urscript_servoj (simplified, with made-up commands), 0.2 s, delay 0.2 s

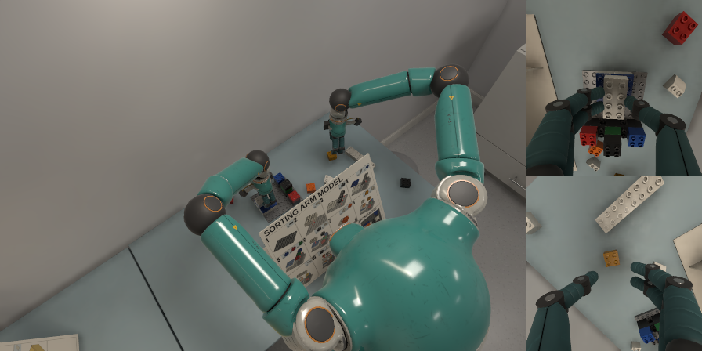R joints 109 72 -104 101 -78 67 76, 492 -274 900, 0 0 -100, -87 50 0, 45, tips 0 -32 146, 12 31 147, -12 31 146. L joints 120 39 -114 91 -68 57 61, 491 60 873, 0 0 -100, 100 -7 0, 25, tips 0 22 145, 12 -20 146, -12 -20 146. Torso joints 455. Base. Camera 4 304 1932, 46 -24 -86, -59 -80 -9
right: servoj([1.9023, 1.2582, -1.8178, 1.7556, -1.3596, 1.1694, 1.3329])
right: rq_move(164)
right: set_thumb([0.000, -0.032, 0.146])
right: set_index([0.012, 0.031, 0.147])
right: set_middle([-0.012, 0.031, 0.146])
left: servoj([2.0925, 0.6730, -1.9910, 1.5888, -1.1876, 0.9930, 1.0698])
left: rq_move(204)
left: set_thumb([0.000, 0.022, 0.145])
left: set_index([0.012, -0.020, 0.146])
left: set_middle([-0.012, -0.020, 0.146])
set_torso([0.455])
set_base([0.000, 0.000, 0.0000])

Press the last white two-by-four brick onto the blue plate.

right: servoj([1.9028, 1.2589, -1.8177, 1.7565, -1.3598, 1.1692, 1.3332])
right: set_index([0.012, 0.031, 0.146])
left: servoj([2.0792, 0.6603, -1.9978, 1.5851, -1.1986, 0.9759, 1.0898])
left: rq_move(234)
left: set_thumb([0.000, -0.003, 0.134])
left: set_index([0.012, 0.000, 0.139])
left: set_middle([-0.012, 0.000, 0.139])
set_base([0.000, 0.000, 0.0001])
